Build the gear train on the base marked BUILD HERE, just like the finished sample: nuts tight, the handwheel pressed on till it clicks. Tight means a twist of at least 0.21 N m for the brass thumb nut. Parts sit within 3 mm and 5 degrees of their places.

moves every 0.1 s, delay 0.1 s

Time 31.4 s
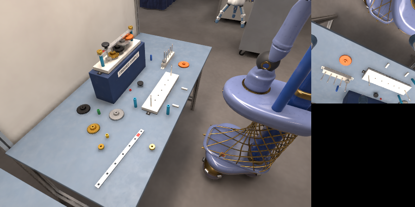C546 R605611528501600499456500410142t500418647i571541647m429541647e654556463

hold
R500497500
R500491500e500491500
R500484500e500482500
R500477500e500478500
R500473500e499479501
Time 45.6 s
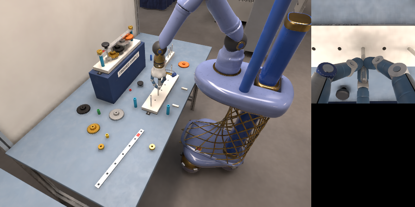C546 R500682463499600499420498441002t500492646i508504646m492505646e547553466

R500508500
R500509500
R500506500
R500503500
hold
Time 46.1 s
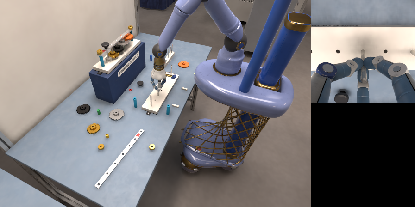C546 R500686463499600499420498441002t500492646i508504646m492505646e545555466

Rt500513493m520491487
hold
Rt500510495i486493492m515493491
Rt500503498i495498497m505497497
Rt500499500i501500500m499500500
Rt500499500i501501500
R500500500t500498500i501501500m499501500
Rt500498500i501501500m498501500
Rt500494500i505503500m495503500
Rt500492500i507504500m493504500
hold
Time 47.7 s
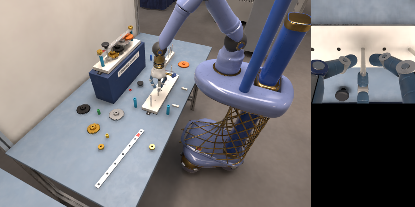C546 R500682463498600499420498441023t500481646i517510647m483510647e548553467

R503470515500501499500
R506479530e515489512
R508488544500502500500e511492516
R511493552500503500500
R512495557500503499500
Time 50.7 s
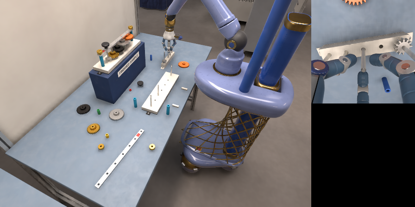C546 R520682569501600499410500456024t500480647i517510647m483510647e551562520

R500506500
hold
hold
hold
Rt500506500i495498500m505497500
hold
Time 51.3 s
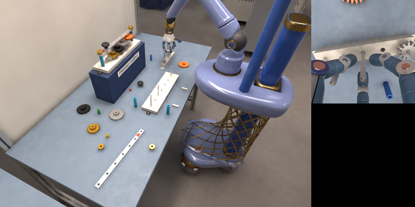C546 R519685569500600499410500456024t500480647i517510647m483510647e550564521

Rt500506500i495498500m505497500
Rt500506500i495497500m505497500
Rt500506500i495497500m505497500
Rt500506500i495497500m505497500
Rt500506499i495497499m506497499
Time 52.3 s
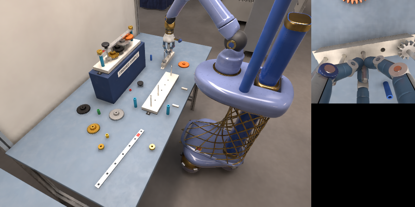C546 R519685569500600499410500456002t500492646i509505646m492504646e550564521

Rm519490487
hold
Rt500513492
R500495500
R501487500
R501478499
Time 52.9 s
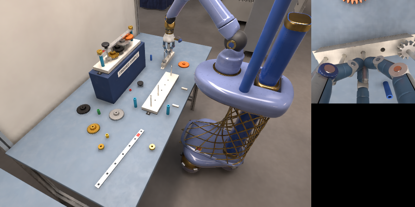C546 R519685569500600499410500456002t500493646i509505646m492504646e550564521

R500471497
R498469488
R495471473500498500500
R493477459500497500500
R492486450500497500500e505481467
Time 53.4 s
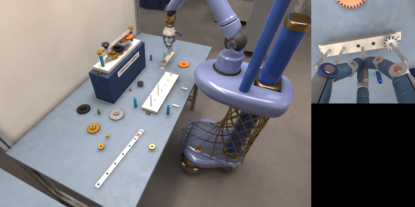C546 R519670563500600500411500455002t500493646i509505646m492504646e555555513

R491493446500497500500
R491496443499497499500
R491497443499497499500
R490498443499497500500
R490499443499497500500t500513493i480490487m520491487
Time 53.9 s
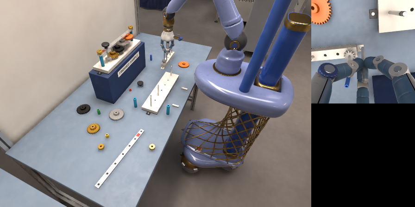C546 R514666534500600500413500450002t500493646i509505646m492504646e559546496

R490498443499497500500
R490498444500497500500
R491498445500497499500
R491499445499497499500
R491501444499497500500
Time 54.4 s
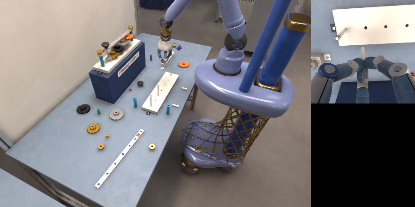C546 R510665503500600501416500445002t500493646i509505646m491504646e561543483

R492507447499497500500
R493516453499497500500
R495521467e484510484
R498522483
R500516494
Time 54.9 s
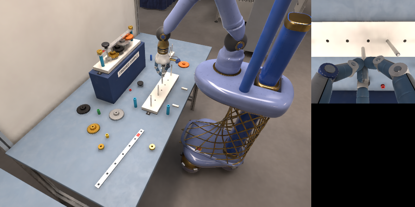C546 R506671477501600500419501441002t500493646i509505646m491504646e557545473

R500507499t500512493m520492487
hold
hold
hold
hold
hold
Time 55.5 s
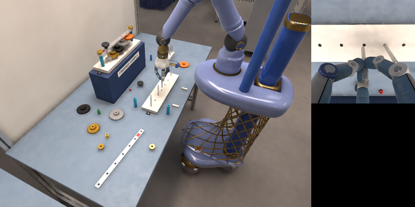C546 R506675475500600499419500441002t500493646i509505646m491504646e554547472

hold
Ri480491486m521493487
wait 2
R500508501498500502500
R500516501497500504500
R500516500
R501512499
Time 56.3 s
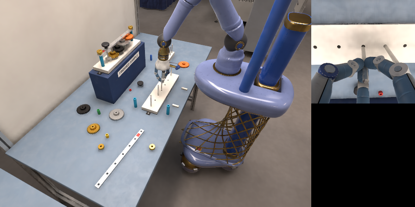C546 R506680476497600497419496441002t500493646i509505646m492505646e552549474

R501506499
hold
hold
hold
R500505500
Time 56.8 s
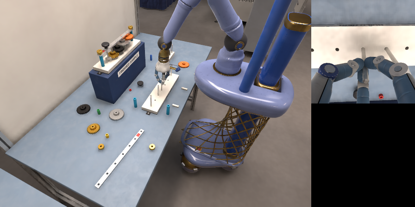C546 R506682475497600497419496441002t500493646i509505646m492505646e550550474

R500509500
R499509500
R500507500
hold
R500501500
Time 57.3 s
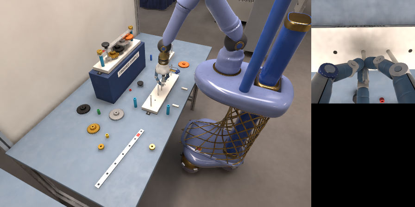C546 R506686475497600497419496441002t500493646i509505646m492505646e547552474

Rt500511494i479491487m521493487
hold
Rt500508496i484493491m516494491
R500500500t500503498i494498497m506498497
Rt500499500i501500500m499500500
Rt500499500i501500500
Rt500498500i501501500m499501500
Rt500498500i501501500m499501500
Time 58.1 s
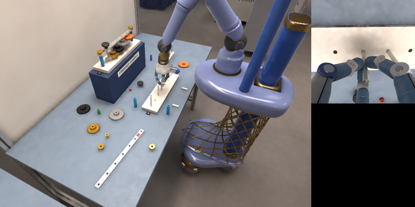C546 R506686475497600497419496441006t500492646i511506647m490505647e547552474

Rt500493500i505503500m495503500
Rt500490500i508504499m493505499
Ri506503500m494504500
R500498500i503501500
R500491500
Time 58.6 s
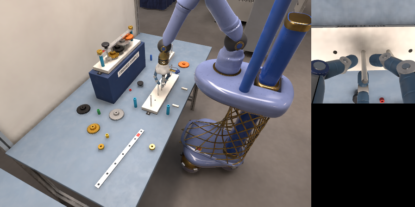C546 R505686475497600497419496441023t500481646i518510646m483510646e547552474

R501482500
R501473501t500499501
R501467503
R505472512
R510481524500501499500
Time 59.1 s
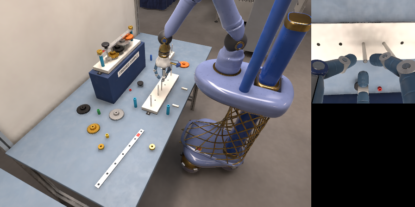C546 R506673476496600497419495441024t500480647i518510646m483510647e555546475

R514490538500503499500
R518496547500504499500
R520500550500504499500
R521502550501504499500
R519502551501504499500
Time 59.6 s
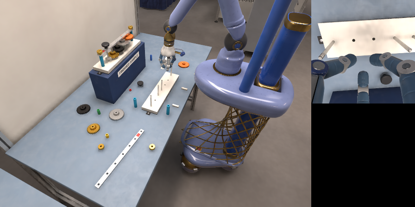C546 R515670499497600496416496446024t500480647i518510646m483510647e562542484

R517502552501504499500
R514502553501504499500e497504518
R512502553501504499500
R510502553501504499500
R508502554501504500500
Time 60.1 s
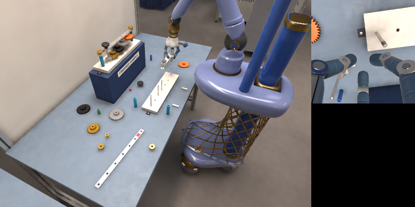C546 R522671528499600497412497452024t500480647i518510646m483510647e562544495

R505502555501504500500
R502502554501504499500
R500503555502504499500
R499502555502504500500
R499502552501504500500
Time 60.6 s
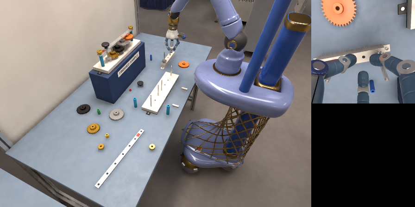C546 R524672557500600498409499459024t500480647i518510646m483510647e558551510

R499502547501503500500
R499502537501502500500
R500501525501502500500e495511510
R500500512
hold
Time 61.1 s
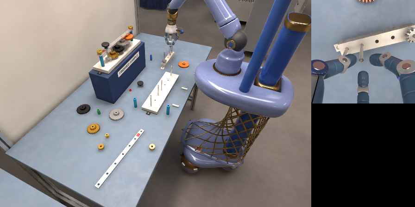C546 R524673577500600498407500463024t500480647i518510646m483510647e555560521

R500500500
R500500500
hold
R500506500
R500514500
R500521500
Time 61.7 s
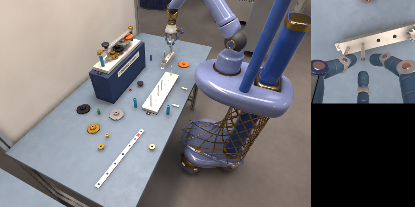C546 R523674578500600499407500463024t500480647i518510646m483510647e554561522

R500524500
R500520500501500501500
R500514500
R501507500
hold
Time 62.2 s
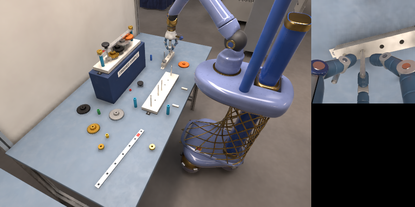C546 R523685578500600499407499463024t500480647i518510646m483510647e552566526

R500500500
hold
Rt500503500i498500500m502499500
R501500500t500506500i496498500m504497500
R501500499m504497500
Rt500506500i496498500m505497500
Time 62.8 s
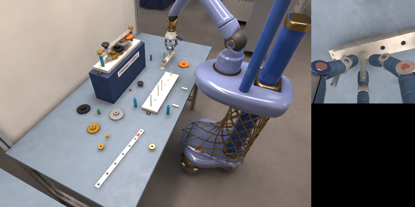C546 R524685578499600500407499463018t500484647i515509646m485509647e552567526

Rt500506500i496498500m505497500
Rt500506500i496498500m505497500
Rt500506500i496498500m505497500
Rt500506499i496497500m505497499
Rt500503498i498498499m504498498
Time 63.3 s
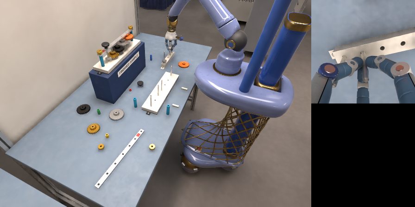C546 R524685578499600500407499463005t500492648i511507647m491505648e552566526

Rt500508495i491494494m511494493
Rt500513492i484491489m517490488
Rt500516491i481490487m519489486
Rt500515491m519490487
hold
R500498500t500512493i484491490m516492490
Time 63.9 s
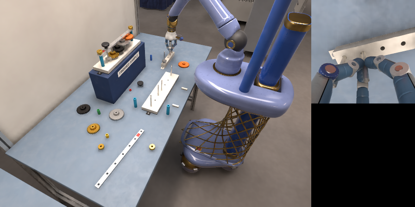C546 R524685578499600500407499463002t500493646i510505646m492504646e552566526

R501492500t500509495i487493492m513494492
R501484500
R500477499
R500473497m514494492
R498472486500499499500
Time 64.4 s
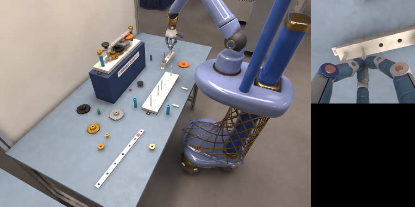C546 R524679578499600500407499463002t500493646i510506646m492504646e553563524

R496473472500497499500
R494481459500496500500t500511494i485492490m516493490
R493489451499496500500t500512493i483491489m517492489
R493496448499495499500t500514492i481490487m519491487
R492499447499495500500i481490488
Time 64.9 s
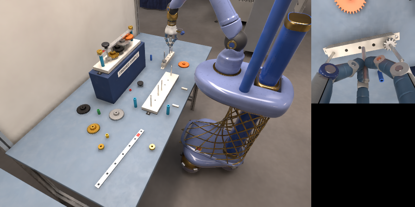C546 R522668561499600500409499459002t500494646i510506646m492504646e558552511

R491501446499496500500t500511494i483492490m517492490e501489472
R491501446499496499500t500512493i482491488m518492488
R490502446500495499500t500511494i483491490m517493490
R491502447500495500500t500509495i485493491m515494491
R492501446499496500500t500508496i486493492m514494492
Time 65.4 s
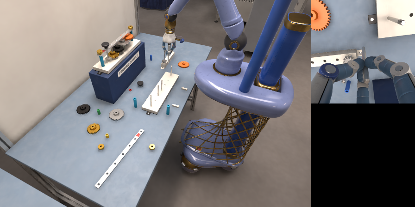C546 R517668532500600500413500451002t500494646i510506646m492504646e559546496

R492501446499496500500
R492502447499495500500t500510494i484492490m516494490
R492504448499495500500t500509495i486493491m515495491
R492506451499496500500i485493491
R493509456499496500500t500510494i483492489m517493489
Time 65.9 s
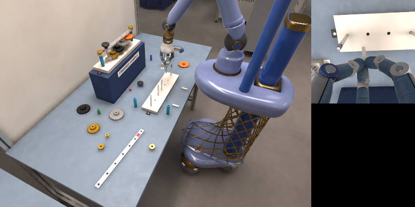C546 R513670503500600500417500444002t500494646i510506646m492504646e560543484

R496512470t500509495i484493491m516494491
R498513484t500510495i483492490m517493490
R499509495t500509495i484493491m516494491
Rt500508496i486493492m515495492
hold
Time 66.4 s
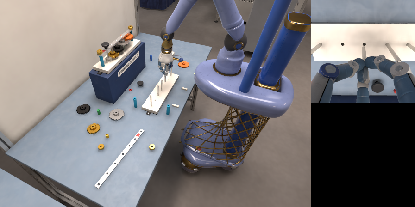C546 R511676489500600500419500441002t500494646i510506646m492504646e556546479

hold
R501507500499500502500
R502515500498500504500
R502516501498500503500i484493491m516495491
R501512501t500510494i482492489m518494489
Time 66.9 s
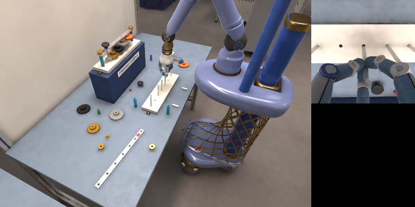C546 R512679489497600498420497441002t500494646i510506646m492504646e554547481

Rt500509496i484493491m516495491
R500501499t500508496i485494491m515495491
hold
R500500500
R500501500
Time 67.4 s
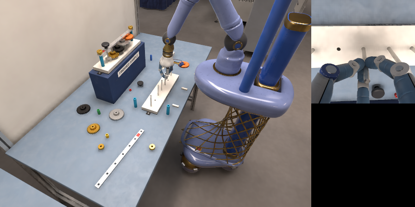C546 R512682489496600497420495441002t500494646i510506646m492505646e552548482

R501504500
R500508500
R500509500
R500507500
hold
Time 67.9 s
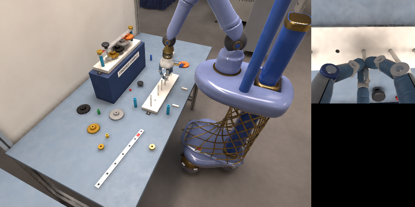C546 R512685489496600497420495441002t500494646i510506646m492505646e550550483

hold
Rt500506497i487494493m513496493
Rt500502499i496498498m504499498
Rt500499500i501500500m499500500
R500500501t500499500i501501500m499501500
Rt500498500i501501500m499501500
R500500500t500497500i502501500m498501500
Rt500493500i505503500m495503500
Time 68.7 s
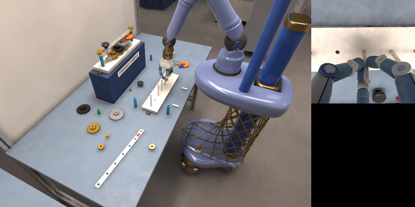C546 R512686489496600497420495441006t500493646i512507646m490506647e549550483

Rt500489500i508504500m493505500
Ri506503500m494504500
Rt500494500i502501500
R500496500i499499500
R500487500
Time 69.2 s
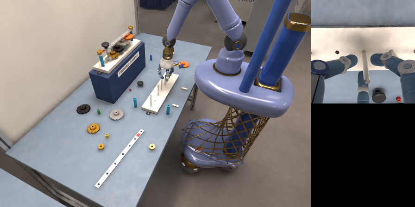C546 R512686489496600497420495441024t500481646i519511646m483510647e549550483

R501476501
R501464502
R502460508e531482494
R504467522
R506479537500500499500
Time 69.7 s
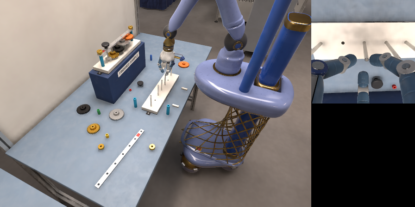C546 R512671491496600497420495441024t500480646i517510646m482510647e561543481

R507491550
R509499555501500499500
R510503556
R510505556501500499500
R510506557
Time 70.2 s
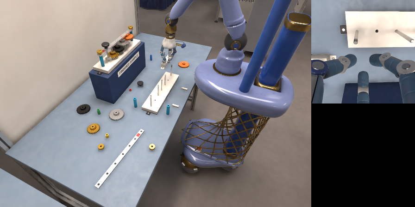C546 R516666516497600497420496441024t500480646i517510646m482510647e564542491

R510505557501500499500
R511505556
R511506555501500499500
R510506556
R509505556e493517527
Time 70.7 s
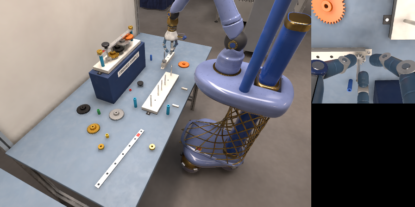C546 R521670547499600497420497441024t500480646i517510646m482510647e560548506

R510505556502500500500
R510505555502500499500
R510505554
R509504547
R506503534
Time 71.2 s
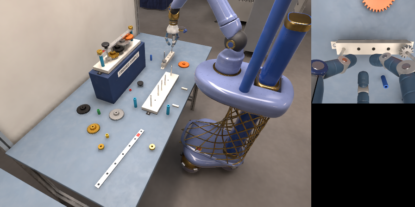C546 R526672577500600498420499440024t500480646i517510646m482510647e557559522

R503502520
R501501508
R500500502501500500500
hold
hold
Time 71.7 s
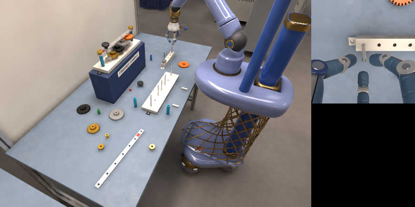C546 R528673587500600499420499440024t500480646i517510646m482510647e558564528

R499506499
R499514499
R499522500
R499524500
R499520500
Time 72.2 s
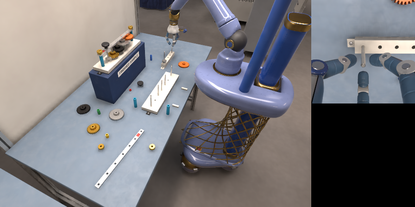C546 R527681587500600499420500440024t500480646i517510646m482510647e556568531

R500513500501500500500
R500506500
hold
hold
hold
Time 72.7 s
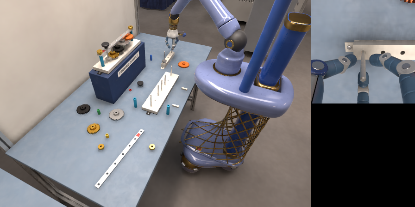C546 R527685587500600500420500440024t500480646i517510646m482510647e555570532

Rt500504500i496498500m504497500
hold
Rt500504500i496498500m504497500
Rt500504500i496498500m505497500
Rt500504500i496498500m505498500
Rt500504500i496498500m505497500
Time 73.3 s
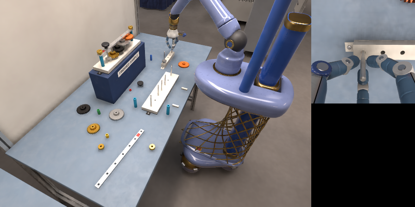C546 R527685587500600500420500440012t500486646i512507646m488507647e555569532

Rt500504500i496498500m505497500
Rt500504500i496497500m505497500
Rt500501500i499499500m502499499
Rt500505497i492495495m508495494
Rt500511493i485492490m515491489
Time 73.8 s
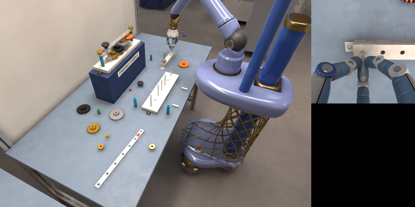C546 R527685587500600500420500440005t500489647i509505647m492504647e555569532

Rt500515491i481489486m519489486
Ri482490488m518490488
Ri483490488
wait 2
R500492500
R500484500
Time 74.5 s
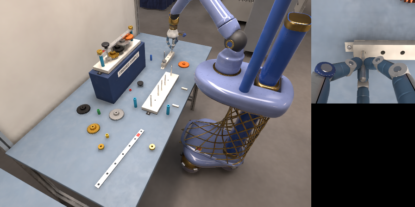C546 R527685587500600500420500440002t500490646i508505646m493504646e555569532

R500478499
R500475495
R499476483
R496478469
R494481458e501476469
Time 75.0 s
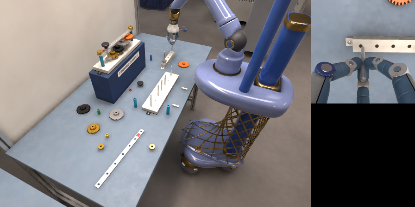C546 R527674584500600500420500440002t500490646i508505646m493504646e558562526

R493483452
R493485450
R493487450i484489488m517490488
R493488449
R493488448
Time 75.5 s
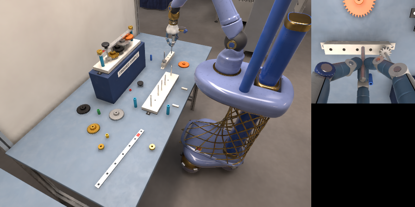C546 R524666559500600501420500441002t500490646i508505646m493504646e561549509

R493488448
R493488449
R493488449
R493488449
R493491448
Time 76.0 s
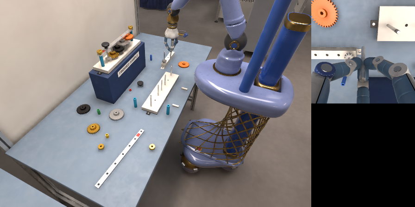C546 R521659531500600501420500440002t500490646i508505646m493504646e568541494

R493497449
R493509454
R494521461
R495532473
R497537484
